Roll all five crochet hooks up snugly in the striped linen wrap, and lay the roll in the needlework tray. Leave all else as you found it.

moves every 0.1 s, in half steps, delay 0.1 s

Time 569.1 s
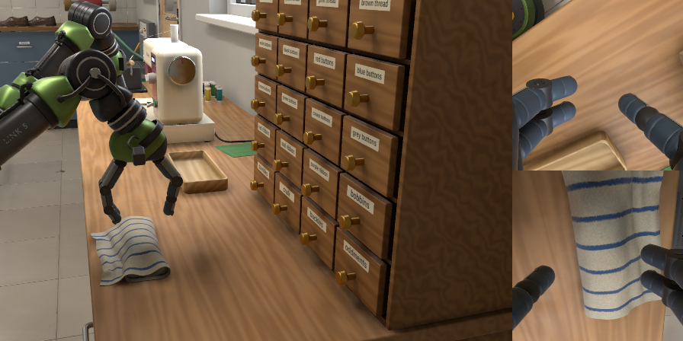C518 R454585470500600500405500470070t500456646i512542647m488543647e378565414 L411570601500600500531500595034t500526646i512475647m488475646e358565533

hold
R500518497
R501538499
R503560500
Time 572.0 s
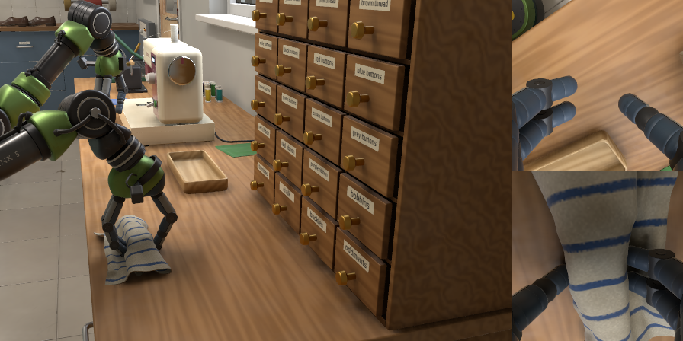C518 R453599469500600500405500470039t500472645i512528646m488528647e373565410 L411570600500600500531500595034t500526646i512475647m488475646e358565532

R500440500
R500430500m500492498
R499430499
R499450499
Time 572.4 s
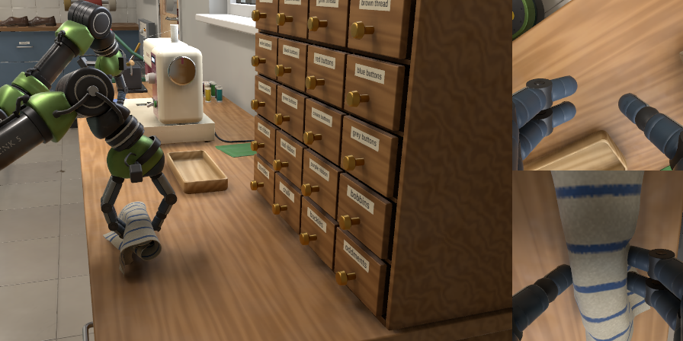C518 R453588469500600500404500470038t500473645i512529647m488527647e376565412 L411570600500600500531500595034t500526646i512475647m488475646e358565533

R499472499
hold
hold
hold
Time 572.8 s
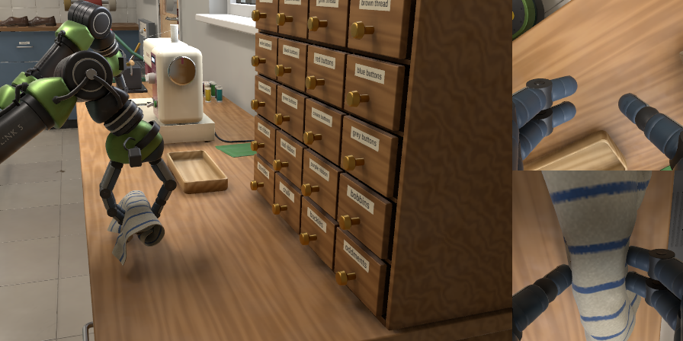C518 R453585469500600500405500470038t500473645i512529647m488528647e377565413 L411570600500600500531500595034t500526646i512475647m488475646e358565532

hold
hold
hold
hold
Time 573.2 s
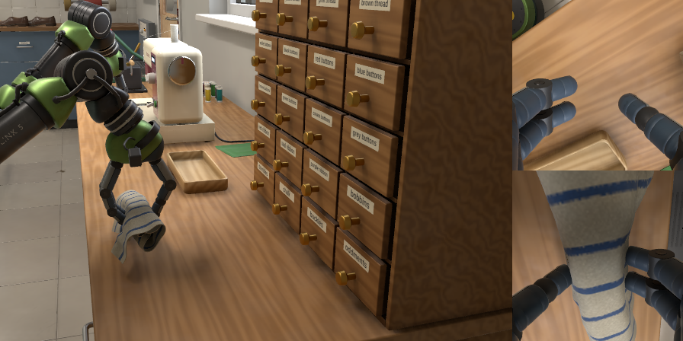C518 R453585469500600500405500470038t500473645i512528646m488528647e377565413 L411570600500600500531500595034t500526646i512475647m488475646e358565532

hold
hold
hold
hold
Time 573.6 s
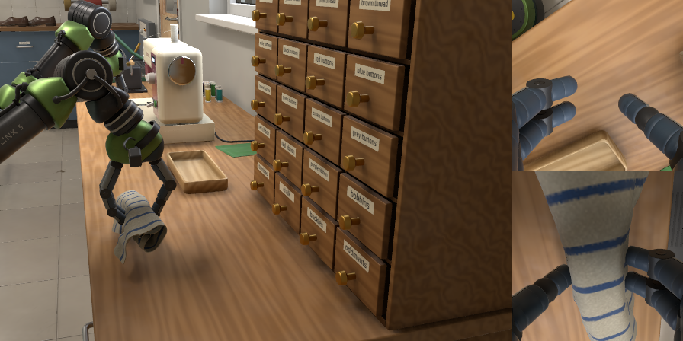C518 R453585469500600500405500470038t500473645i512528646m488527647e377565413 L411570600500600500531500595034t500526646i512475647m488475646e358565532

hold
R502488516
R505478535501500499500
R510464559
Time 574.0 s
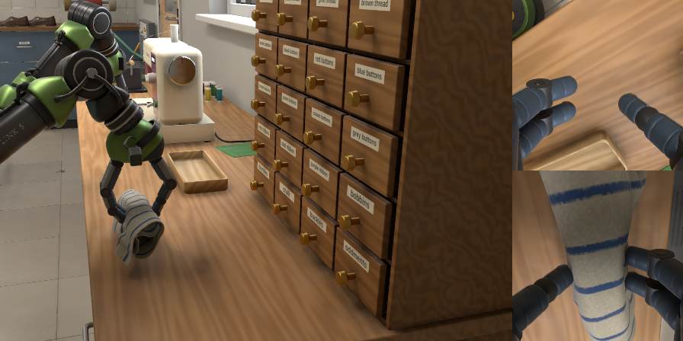C518 R453584470500600500405500470038t500473645i512528646m488527647e377565413 L411570600500600500531500595034t500526646i512475647m488475646e358565532

R515454577
R517446593501500499500
R518442600
R520444607
